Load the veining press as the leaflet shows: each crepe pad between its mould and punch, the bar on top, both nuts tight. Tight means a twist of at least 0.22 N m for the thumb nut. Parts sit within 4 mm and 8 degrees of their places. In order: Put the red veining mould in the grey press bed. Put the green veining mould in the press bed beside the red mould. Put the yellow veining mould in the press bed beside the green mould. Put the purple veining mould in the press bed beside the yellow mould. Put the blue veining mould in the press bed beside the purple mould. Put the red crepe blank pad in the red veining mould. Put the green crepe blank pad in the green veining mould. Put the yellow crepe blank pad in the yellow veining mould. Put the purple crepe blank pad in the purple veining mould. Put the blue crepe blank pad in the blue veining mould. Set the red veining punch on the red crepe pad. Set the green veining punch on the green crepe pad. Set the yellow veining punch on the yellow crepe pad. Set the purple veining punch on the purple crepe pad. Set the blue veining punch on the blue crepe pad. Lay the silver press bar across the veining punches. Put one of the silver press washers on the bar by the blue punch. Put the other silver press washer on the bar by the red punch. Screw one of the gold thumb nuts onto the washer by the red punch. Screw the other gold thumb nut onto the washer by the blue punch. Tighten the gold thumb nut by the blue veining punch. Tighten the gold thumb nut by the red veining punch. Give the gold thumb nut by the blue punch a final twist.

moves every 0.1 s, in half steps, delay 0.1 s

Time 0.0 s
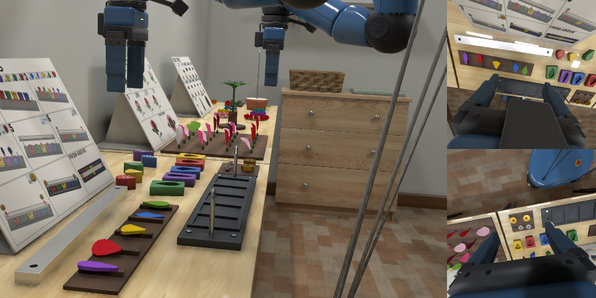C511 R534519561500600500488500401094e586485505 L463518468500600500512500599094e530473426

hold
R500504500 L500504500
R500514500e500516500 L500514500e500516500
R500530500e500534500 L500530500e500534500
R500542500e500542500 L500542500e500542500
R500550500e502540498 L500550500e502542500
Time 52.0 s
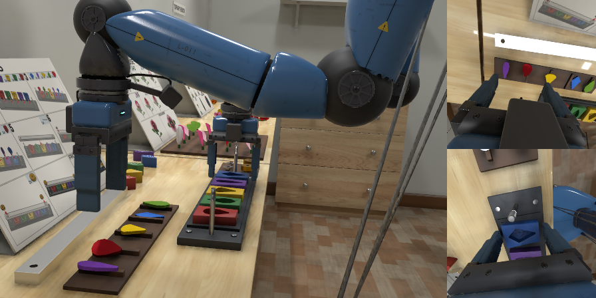C511 R512568520500600500599500489084e591512508 L466551415500600500512500599094e543509406

hold
R500494502 L500500500500504500500
R498486502 L500500498502508502497
R496476501 L500502498505514503500
R490468500 L500506498505520505494
R472468502 L499508496505526505500
R454472506 L499510496507532505497
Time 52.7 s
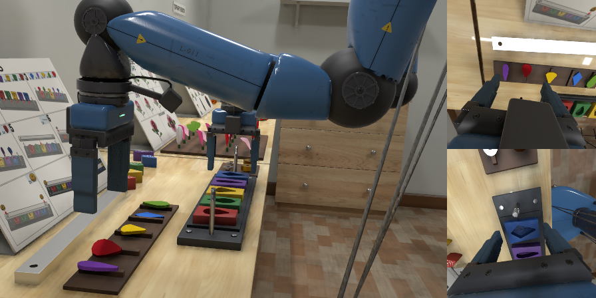C511 R509562521500600500599500489084e588512509 L466553414497600504528497596088e545509405

R445480511 L499514496508534506500
R443488513 L497514497508534506497
R442490515 L498512498508534506500
R445490519 L500510498508534506497
R456492531 L500510500508534506500
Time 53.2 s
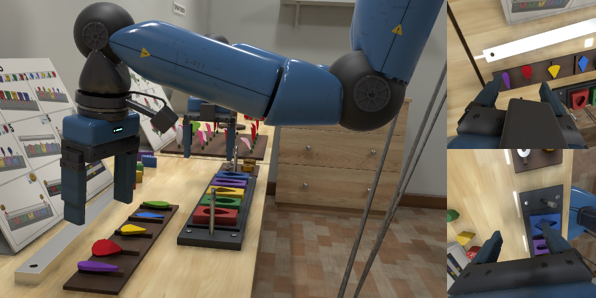C511 R495558524500600500599500489084e571512511 L465556414495599512555493583079e547510403

R469492544 L500512500508534506497
R485492553 L500512500508534506500
R497492558 L500512502510534506497
R501494559 L500512500510534506500
R503494557 L500512500508534506497
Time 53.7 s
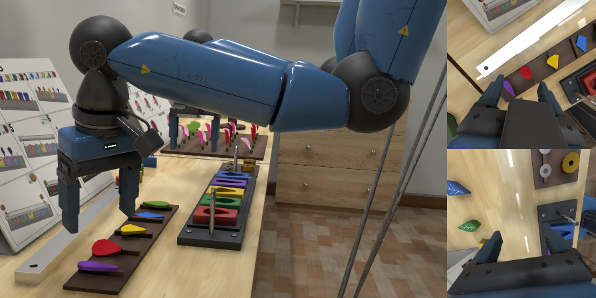C511 R489556538500600499599500489084e564511515 L465559414494597522580491559073e548510402

R503496557 L500512502508532506500
R501498557 L500512502508532506497
R498496556 L500512502508534506500
R498494556 L501510504508534506497
R499494558 L501510506508534506500
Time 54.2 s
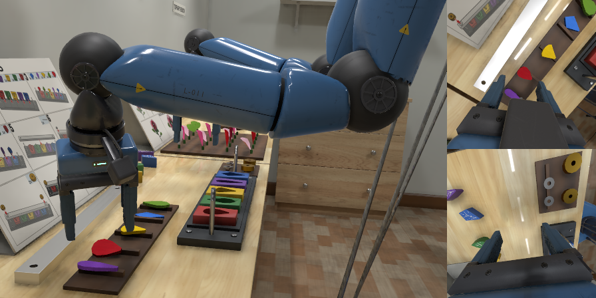C511 R490555554500600499599500489084e560509520 L465563414497595531595493530064e546509401

R501496557 L503512505508534506497
R501496557 L504512507508534506500
R501494559 L502510508508534506497
R501494559 L501510506508532506500
R501494557 L501512506508530506500
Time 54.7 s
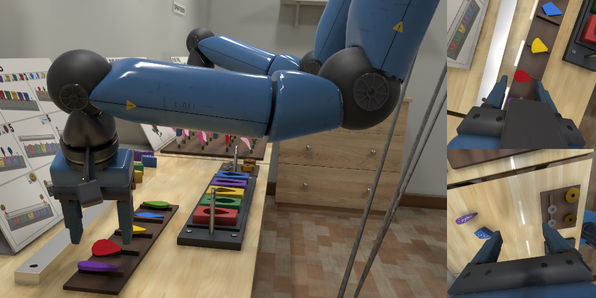C511 R490554570500600499599500489084e555507528 L465566416503592538600498496058e543509400

R499494551 L503510505505518503500
R500494545 L503508505502506500496
R502496536 L501506504500500500500
R502496526 L500504502
R500498516 L502502502
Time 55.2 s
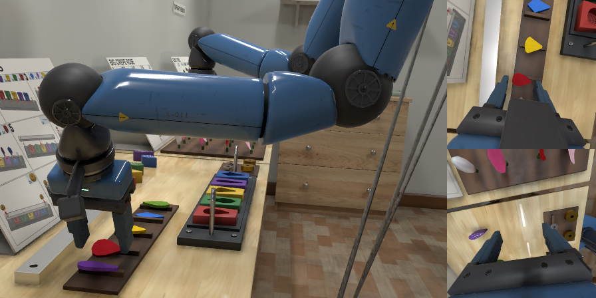C511 R490553583500600499599500489084e552504534 L466569418506591540599500485054e542508400

R498498509
L500500500
R500500500
L500500500
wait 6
L502502502500500500503
hold
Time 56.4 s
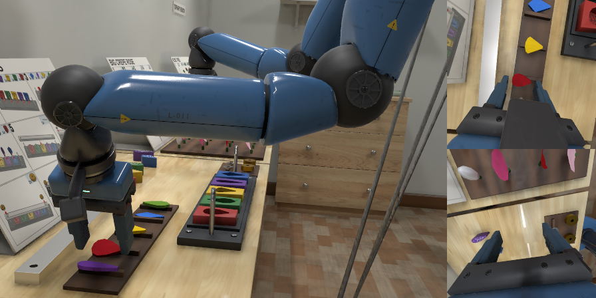C511 R490553584500600500599500489084e551504534 L466569418506591540599500485054e542508400

L503504503502500500500
L501506504502500500497
L501508504502498502497
L501506504502498502500
L501506504502500500500
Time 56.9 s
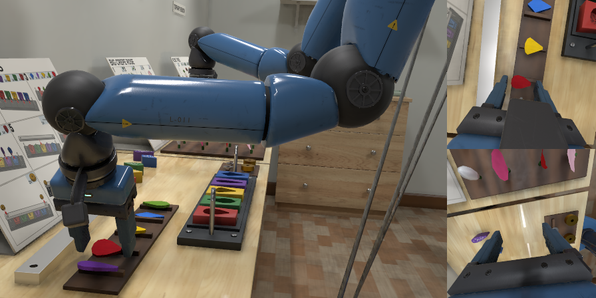C511 R490553584500600500599500489084e551504534 L467571419505591542599501486051e543509400

hold
hold
L500500500500500500497
hold
hold
hold
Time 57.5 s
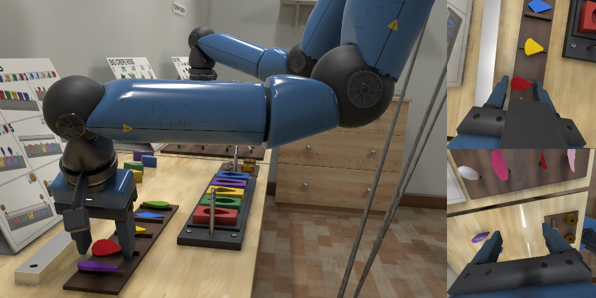C511 R490553584500600500599500489084e551504534 L466571419506590543599501486054e542508400

L500500500500500500497
hold
L500500500500500500497
hold
L500500500500500502497
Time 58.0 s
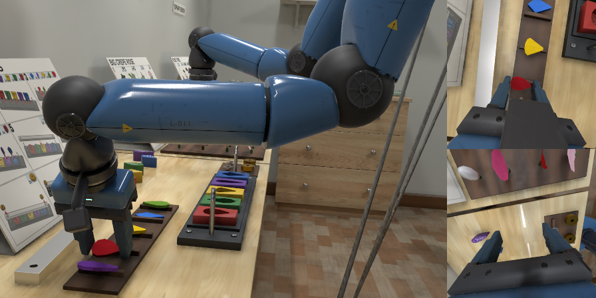C511 R490553584500600500599500489084e551504534 L467571419506590543599500486046e542508400

hold
L500500500500500500497
hold
L500500502500500500497
hold
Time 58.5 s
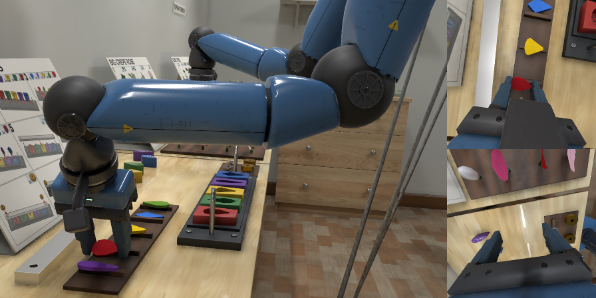C511 R490553584500600500599500489084e551504534 L466571419505590543599501486041e542508400

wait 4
L500494498
L499486496
L499472494498500500500
L499462496496500501500
L509460510488498501500
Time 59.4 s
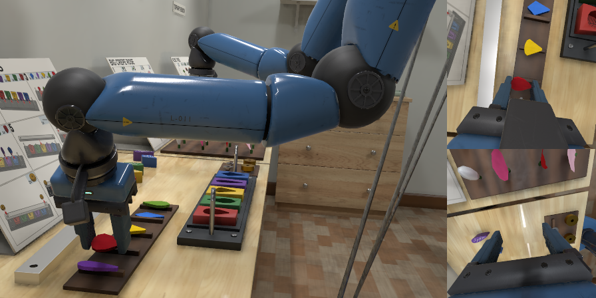C511 R490553584500600500599500489084e551504534 L466567418505591542599501486041e543509401

L520462526480500503500
L527474539476500503500
L532488548476500501500
L532494552478500501500
L531498554478500503500
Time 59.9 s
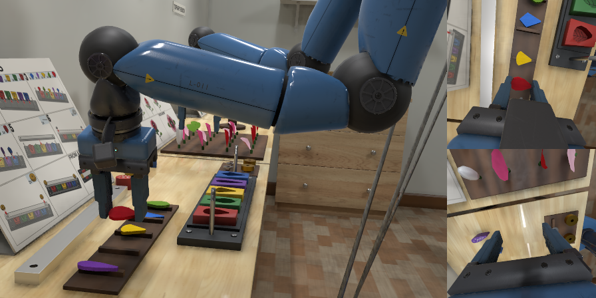C511 R490553585500600500599500489084e551504534 L473560428503597523599500486041e551511405

L531500556476500503500
L531502556476500503500
L533500556482500502500
L533498554486498501500
L538500549
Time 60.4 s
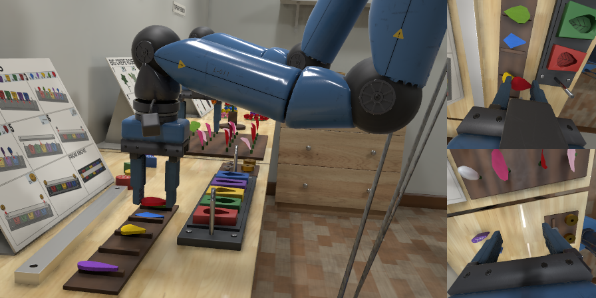C511 R490553584500600500599500489084e551504534 L483560445500600501599501487041e554511410

L544502541498500498500
L552502529
L558502520
L558506511
L553512506
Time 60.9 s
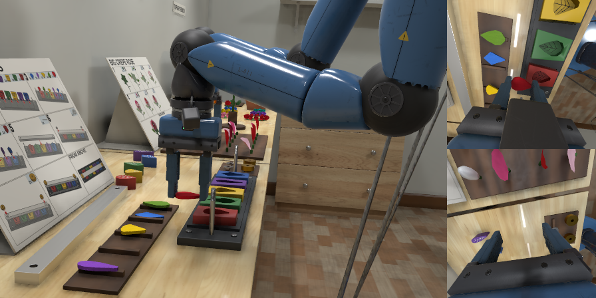C511 R490553584500600500599500489084e551504534 L496561452500600499599500487041e562512407

L540514503
L527514500
L516512498
L508508498
hold
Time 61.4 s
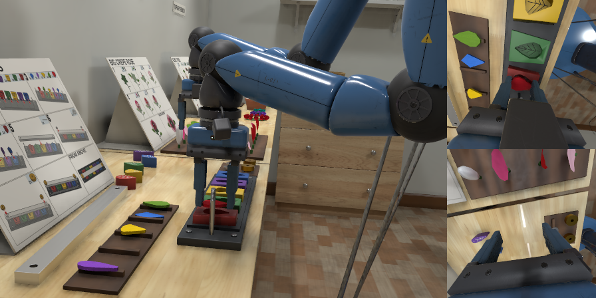C511 R490553584500600500599500489084e551504534 L504564453500600500599500487041e567512404

hold
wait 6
L500502498
L500504498
L502504500
L502504500
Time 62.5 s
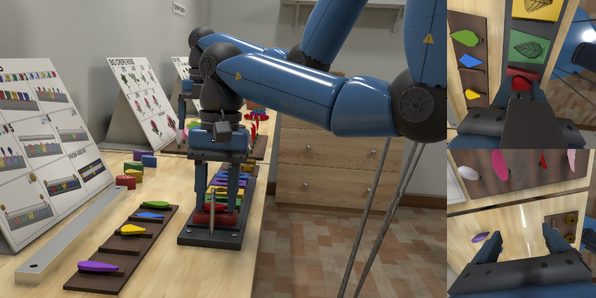C511 R490553584500600500599500489084e551504534 L504565452500600500599500487041e567512404

L500506498
L500506498
hold
L500502500
hold
hold
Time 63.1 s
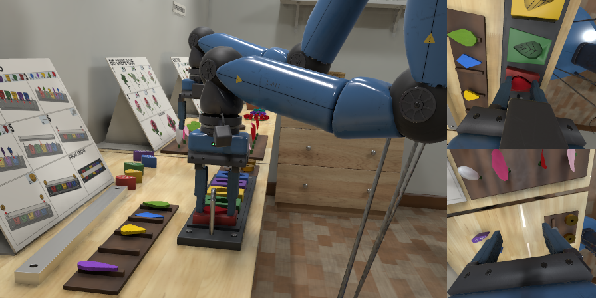C511 R490553584500600500599500489084e551504534 L504566452500600500599500487041e567512404

hold
hold
L500502502
hold
hold
hold
hold
hold
L500500500
L500498500
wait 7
L500500500500500500509
hold
hold
hold
hold
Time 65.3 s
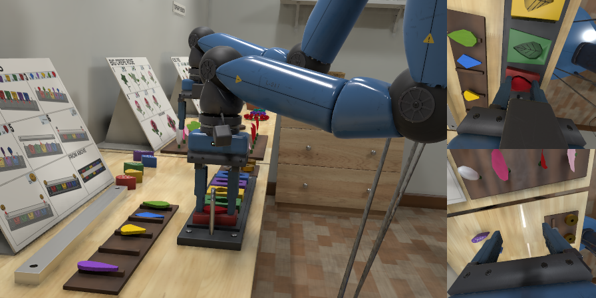C511 R490553584500600500599500489084e551504534 L504566452500600500599500487050e567512404

hold
hold
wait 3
L500492500
L497484503500500500505
L484482512
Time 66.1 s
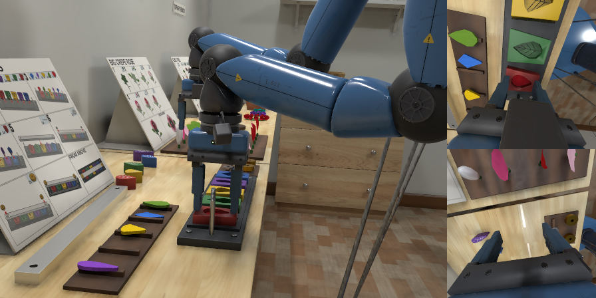C511 R490553584500600500599500489084e551504534 L503564453500600500599500487050e567512404

L472484523
L458490532
L448498541
L442500544500498500500
L440498544500498502503
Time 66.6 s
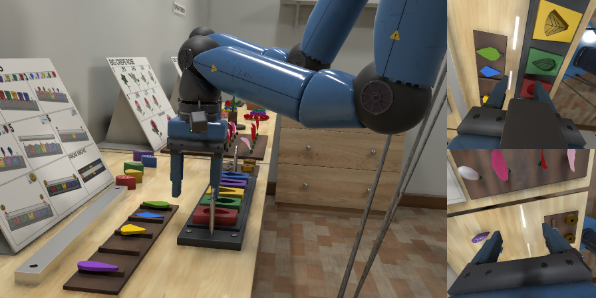C511 R490553584500600500599500489084e551504534 L492562462500600499599499487055e554511414

L442500544
L446506543
L455518535
L467528524
L480530513502498500500
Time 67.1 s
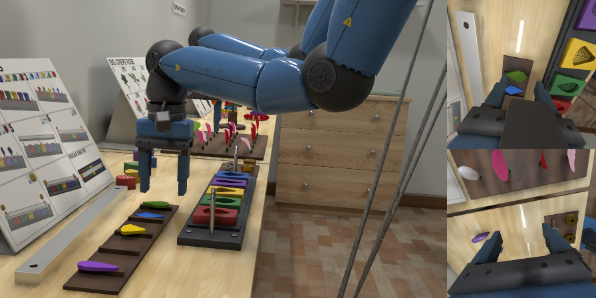C511 R490553585500600500599500489084e551504534 L478567473500600500599500488058e541505424

L493528504
L498520498
L500510498
L500504498
L500504498
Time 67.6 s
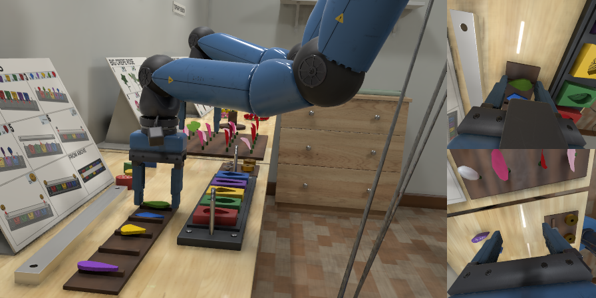C511 R490553584500600500599500489084e551504534 L477571473500600500599500489058e540505424

hold
L500504500500500500497
hold
hold
L500504500500500500497
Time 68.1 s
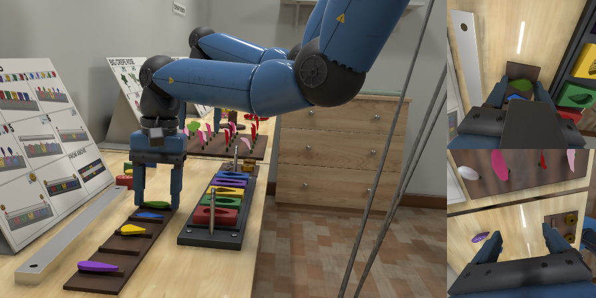C511 R490553584500600500599500489084e551504534 L477571473500600500599500489057e540505424

hold
L498504498500500500497
hold
hold
L496504499500500498497
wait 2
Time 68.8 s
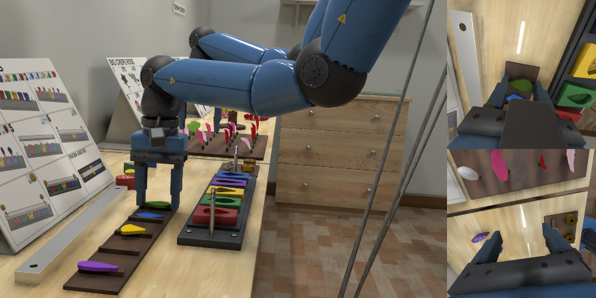C511 R490552584500600500599500489084e551504534 L477571473500600500599500488053e540505424

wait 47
L496504499500500500506
hold
hold
hold
hold
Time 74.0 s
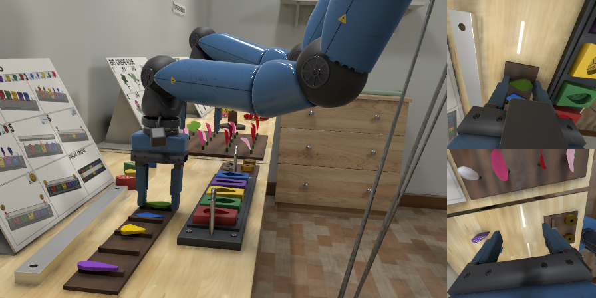C511 R490552584500600500599500489084e551504534 L477571473499600500599501488058e540505424

hold
hold
L498502500
hold
L498500500
L498498498
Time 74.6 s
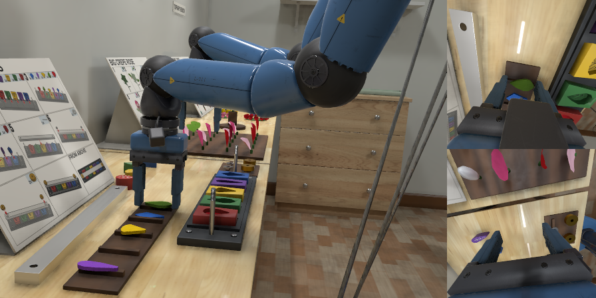C511 R490553584500600500599500489084e551504534 L477571473500600500599500488059e540505424

hold
hold
L502498500500500500497
hold
hold
hold
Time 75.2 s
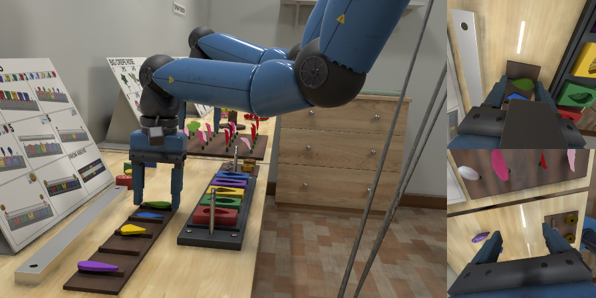C511 R490553584500600500599500489084e551504534 L477571472500600500599500488058e540505424

L500500500500500500497
hold
L500500500500500500497
hold
L500500500500500500497
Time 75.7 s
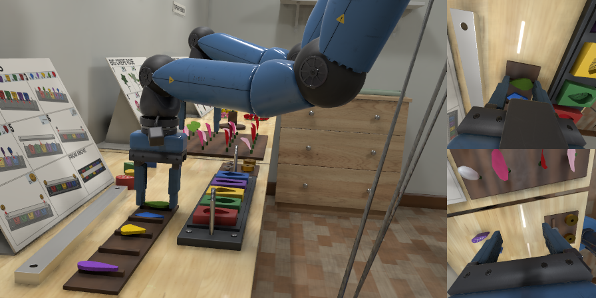C511 R490553584500600500599500489084e551504534 L477571472500600500599500488050e540505424

hold
hold
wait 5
L502492500
L502482500
L502470502
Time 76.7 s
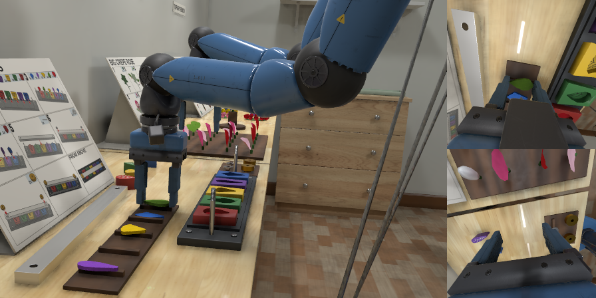C511 R490553584500600500599500489084e551504534 L477569473500600500599500488049e541505424

L508462500
L530466497
L552476494
L564488494
L569496495
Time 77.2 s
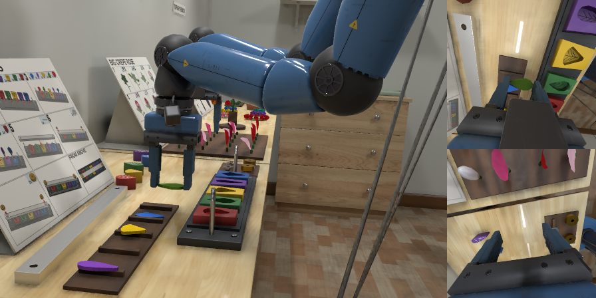C511 R490553584500600500599500489084e551504534 L487561472499600500599501488049e548508420

L568502493
L564502494
L558502493
L550504493
L534512496
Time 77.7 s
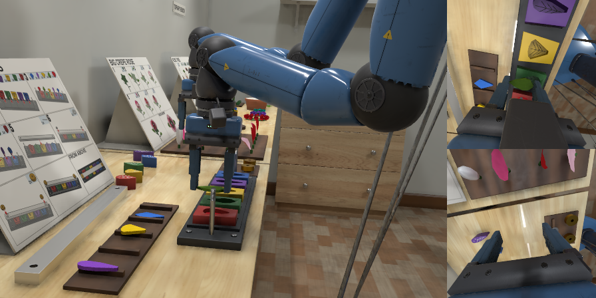C511 R490553584500600500599500489084e551504534 L504562470499600500599501488049e559511412

L518516498
L508514498
L502510500
L500506500
L500504498
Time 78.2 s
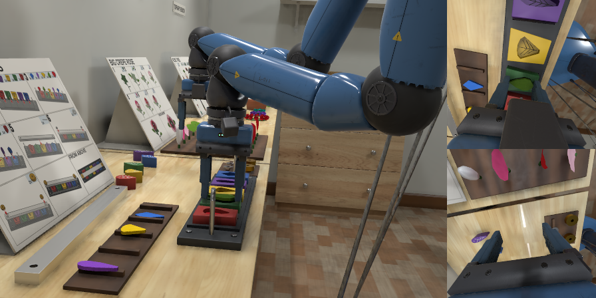C511 R490553584500600500599500489084e551504534 L506565469500600500599500488049e561512411

hold
hold
L500500500
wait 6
L500500500500500500508
hold
hold
hold
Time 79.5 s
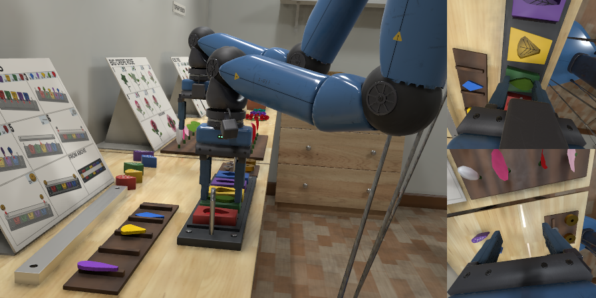C511 R490553584500600500599500489084e551504534 L506566469500600500599500488057e561512411

hold
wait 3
L500492500
L498484498500500500503
L485480487
L469482472500500500497
